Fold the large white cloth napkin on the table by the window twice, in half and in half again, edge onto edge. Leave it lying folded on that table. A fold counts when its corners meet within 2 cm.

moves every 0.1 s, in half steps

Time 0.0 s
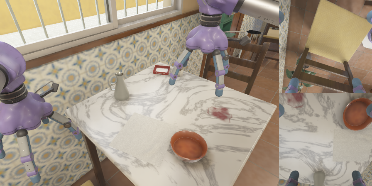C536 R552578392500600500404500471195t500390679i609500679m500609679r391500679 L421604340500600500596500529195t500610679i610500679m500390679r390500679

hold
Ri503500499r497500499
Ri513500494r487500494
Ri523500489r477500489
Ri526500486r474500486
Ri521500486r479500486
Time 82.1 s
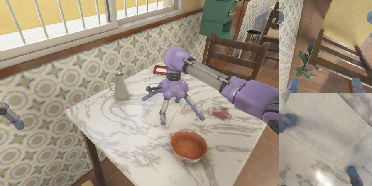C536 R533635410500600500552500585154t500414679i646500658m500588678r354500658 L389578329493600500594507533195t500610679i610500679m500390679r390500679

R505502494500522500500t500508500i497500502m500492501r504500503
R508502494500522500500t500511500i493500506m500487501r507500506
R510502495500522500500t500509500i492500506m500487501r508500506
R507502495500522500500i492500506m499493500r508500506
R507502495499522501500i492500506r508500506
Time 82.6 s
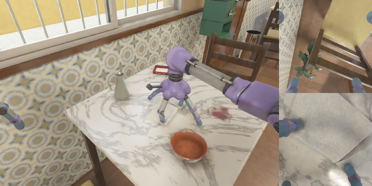C536 R535635409500600501570499572129t500426679i636500665m501575679r364500665 L389578329493600500594507533195t500610679i610500679m500390679r390500679

R507502495499518501500t500502500i492500505r508500505
R506502497500514500500t500504500i492500505m500498500r508500505
Ri497500502r502500501
Rt500503500i503500498r497500498
R500502500t500502500i507500496r493500496
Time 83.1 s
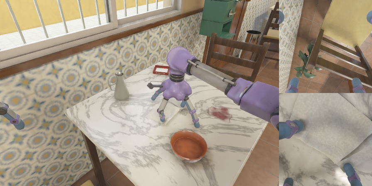C536 R536635408500600501575499566125t500430679i630500670m500574679r370500669 L389578329493600500594507533195t500610679i610500679m500390679r390500679

Ri508500495r492500495
Ri506500496r494500496
Rt500496500i505500496m499502500r495500496
R500500500t500488501i506500495m499509500r493500495
Rt500483500i507500494m500513500r493500494
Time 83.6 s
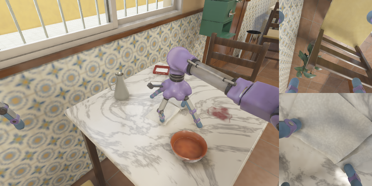C536 R536635408500600501575499566137t500423679i641500662m500579679r357500661 L389578329493600500594507533195t500610679i610500679m500390679r390500679

Rt500485500i506500495m500512500r495500495
Rt500491499r497500497
Rt500497500m500504500r495500496
Rt500501500m500501500r495500496
Rt500501500r497500497
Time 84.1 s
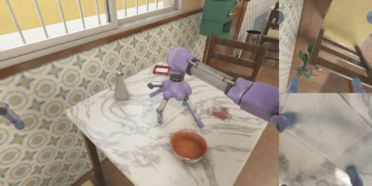C536 R536635408500600501575500566157t500412679i646500657m500588679r354500658 L389578329493600500594507533195t500610679i610500679m500390679r390500679

hold
Rr499500499
Rr497500497
hold
R500498500
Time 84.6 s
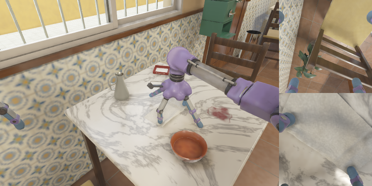C536 R536635408500600501575500566156t500412679i646500657m500588679r356500660 L389578329493600500594507533195t500610679i610500679m500390679r390500679

R500486500
R500476500t500506500m500495500r498500498
R500480503500496500500t500512500m500489500
R503490506497492500500m500489500
R505494510497486500500t500507500m500489500r497500497
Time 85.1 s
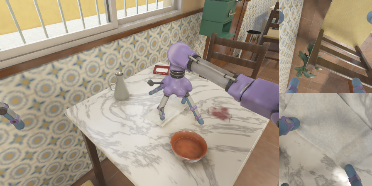C536 R536632409500600500573500568137t500422679i646500657m500579679r357500661 L389578329493600500594507533195t500610679i610500679m500390679r390500679

R506494511500482500500t500504500m500489500
R506494511500482500500t500504500m500488500
R508494512500482500500t500505500m500488500
R506494514500480500500t500510500m500488500
R505496512500480500500t500512500m500488500
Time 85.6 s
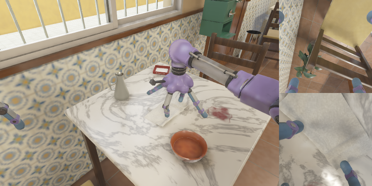C536 R538630412500600500559500581107t500433679i646500657m500560679r358500661 L389578329492600500594507533195t500610679i610500679m500390679r390500679

R505496512500482500500t500512500m500487500
R506496511500482500500t500512500m500487500
R506496511500482500500t500512500m500487500
R506496511500482500500t500512500m500487500
R505498512501480499500t500512500m500487500
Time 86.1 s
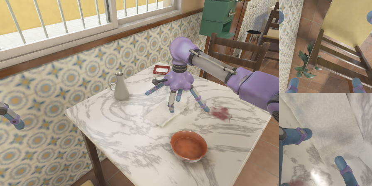C536 R539629415500600500544500590068t500453679i646500657m500541679r358500661 L389578329492600500594507533195t500610679i610500679m500390679r390500679

R506498511501480499500t500512500m500487499
R506498511500482500500t500512500m500493499
R508498512500482500500t500512500m500494500
R506498514500482500500t500507497i498500502m500487495r498500498
R505498512501482501500t500504500i499500500m500498500r496500496
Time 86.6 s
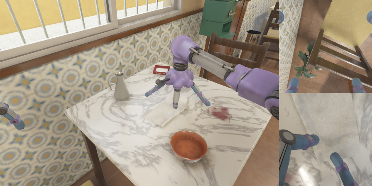C536 R541628418500600500530500596039t500469678i646500658m500528678r358500661 L389578329492600500594507533195t500610679i610500679m500390679r390500679

R505498512501482501500t500506498i499500501m500492497r497500497
R508500512500480500500t500513495i496500503m500485493r501500500
R506498511500480500500t500501500i503500497m500499500r495500496
R506498511500482500500t500495503m500509504r492500493
R506500511500482500500
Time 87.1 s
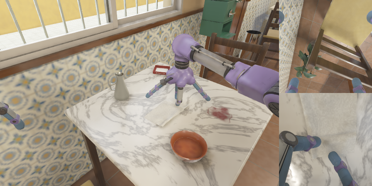C536 R542628421500600500512500599028t500474677i644500659m500522676r358500661 L389578329492600500594507533195t500610679i610500679m500390679r390500679

R505500512500482500500r496500496
R506500511500482500500
R506500511500482500500
R505502512501480499500
R505502512501480499500
